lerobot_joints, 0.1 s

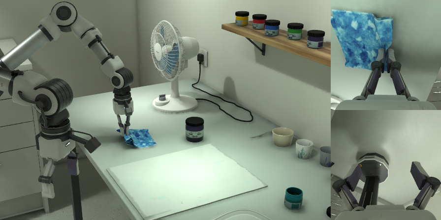R joints 133 0 56 0 -77 0, 680 -247 239, 0 -1 -100, 0 -100 1, 96. L joints 142 38 102 -45 -43 -45, 512 460 44, 0 0 -100, -82 -57 0, 3. Torso joints 513. Camera 1234 -1062 806, -32 87 -37, 94 33 -2
{"right_j1.pos": 133.3, "right_j2.pos": -0.1, "right_j3.pos": 56.1, "right_j4.pos": -0.3, "right_j5.pos": -77.1, "right_j6.pos": 0.1, "right_grip.pos": 100, "left_j1.pos": 141.7, "left_j2.pos": 37.6, "left_j3.pos": 101.6, "left_j4.pos": -45.0, "left_j5.pos": -42.7, "left_j6.pos": -44.6, "left_grip.pos": 3, "t1.pos": 512.7}

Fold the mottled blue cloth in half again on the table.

{"right_j1.pos": 133.3, "right_j2.pos": 0.0, "right_j3.pos": 56.1, "right_j4.pos": -0.3, "right_j5.pos": -77.1, "right_j6.pos": 0.1, "right_grip.pos": 100, "left_j1.pos": 144.4, "left_j2.pos": 37.1, "left_j3.pos": 98.2, "left_j4.pos": -41.1, "left_j5.pos": -47.7, "left_j6.pos": -47.0, "left_grip.pos": 5, "t1.pos": 512.8}
